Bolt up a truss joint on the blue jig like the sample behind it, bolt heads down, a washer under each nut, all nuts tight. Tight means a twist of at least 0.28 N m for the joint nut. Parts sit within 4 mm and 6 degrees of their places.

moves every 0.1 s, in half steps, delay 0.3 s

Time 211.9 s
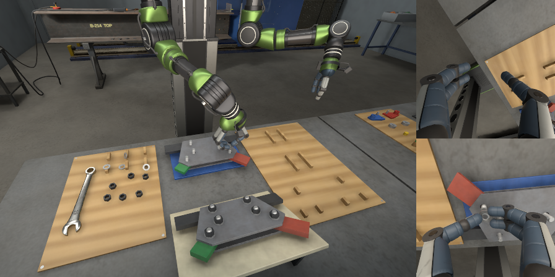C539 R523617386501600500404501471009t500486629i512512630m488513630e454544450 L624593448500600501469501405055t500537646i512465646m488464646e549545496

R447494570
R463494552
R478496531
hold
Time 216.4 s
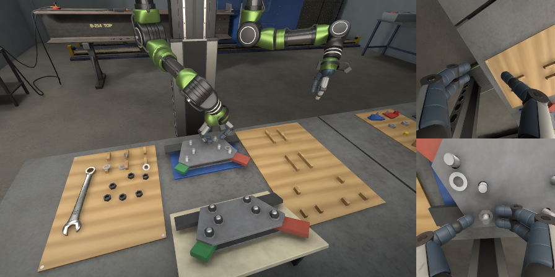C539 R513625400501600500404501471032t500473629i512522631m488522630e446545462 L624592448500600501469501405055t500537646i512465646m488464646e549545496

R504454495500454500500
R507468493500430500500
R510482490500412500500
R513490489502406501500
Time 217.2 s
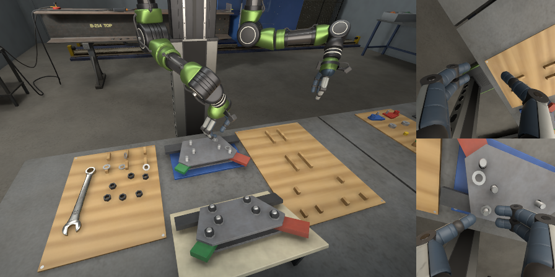C539 R514616399500600499428499431029t500476630i512522631m488522630e450545455 L624592448500600501469501405055t500537646i512465646m488464646e550545496

R509498491489404495500
R507500493481406492500
R506500495475408490500
R506500495474408489500
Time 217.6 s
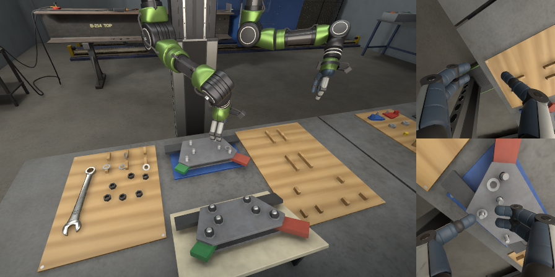C539 R516615397501600499473499404029t500476630i512523631m488522630e458543447 L624592448500600501469501405055t500537646i512465646m488464646e549545496

R506500495474406491500
R506500495475404497500
R510500493480404503500
R511500491484404508500
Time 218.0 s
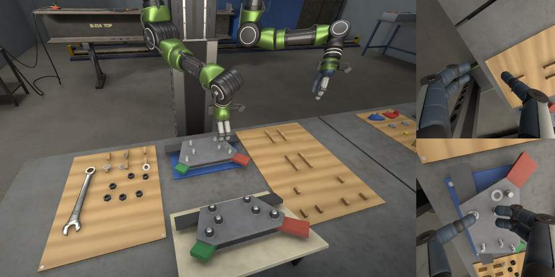C539 R518616395510599488530485406029t500476630i512523631m488522630e459543448 L624592448500600501469501405055t500537646i512465646m488464646e549545496

R511498491491404516500
R510498490495404521500
R510498490501406526500
R511500491507408527500
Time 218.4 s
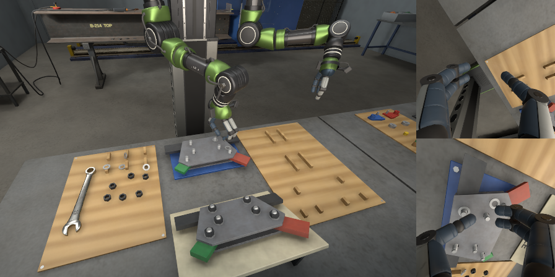C539 R519616394517597484568477431029t500476630i512523631m488522630e460543449 L624592448500600501469501405055t500537646i512465646m488464646e549545496

R511500491512408528500
R510498493511406525500
R509498491508404520500
R507498493503404512500
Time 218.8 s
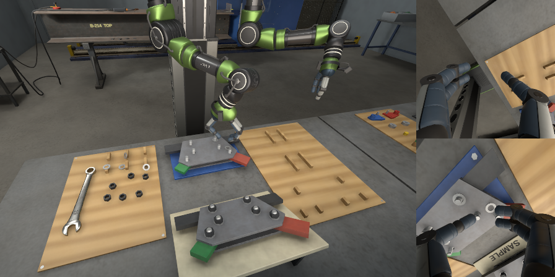C539 R521616392511599491596487475029t500476630i512523631m488522630e466541446 L624592448500600501469501405055t500537646i512465646m488464646e549545496

R507498490501402506500
R506498492500408503500
R504498495499432502500
hold
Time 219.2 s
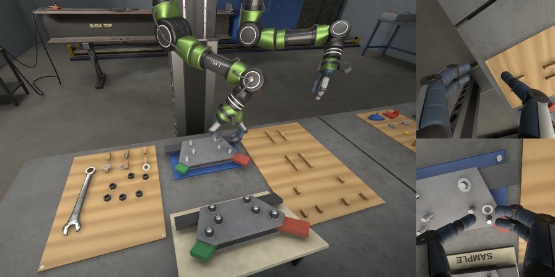C539 R523616390501600500595499532029t500476630i512523631m488522630e470539445 L624593448500600501469501405055t500537646i512465646m488464646e549545496

hold
R500500500498494499500
hold
hold
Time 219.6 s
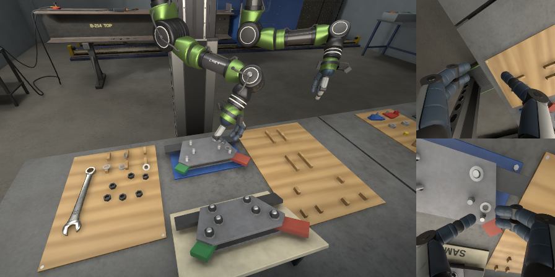C539 R524616389500600501579500562029t500476630i512523631m488522630e468540447 L624592448500600501469501405055t500537646i512465646m488464646e549545496

hold
R494514501
R493530500
R494538498
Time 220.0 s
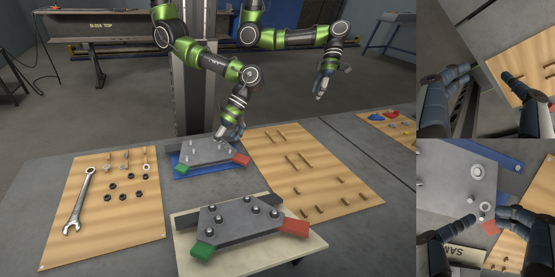C539 R524616389500600500577500564029t500476630i512523631m488522630e468541448 L624593448500600501469501405055t500537646i512465646m488464646e549545496

R496538499
R497532500
R497528500
hold
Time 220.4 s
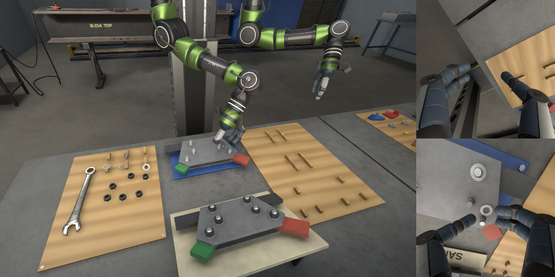C539 R524620389500600500577500564029t500476630i512523631m488522630e469540447 L624592448500600501469501405055t500537646i512465646m488464646e549545496

hold
hold
hold
Rt500504500i500496500m500496500
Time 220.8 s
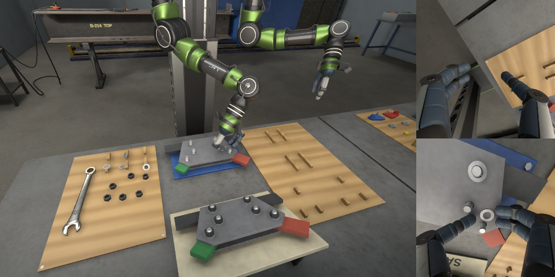C539 R524624389500600500577500564029t500476630i512523631m488522630e470540446 L624592448500600501469501405055t500537646i512465646m488464646e549545496

Rt500505500i500495500
Rt500505500i500495500m500496500
Rt500504500i500495500m500496500
Rt500504501i500495500m500496501
Rt500504501i500495500m500496501
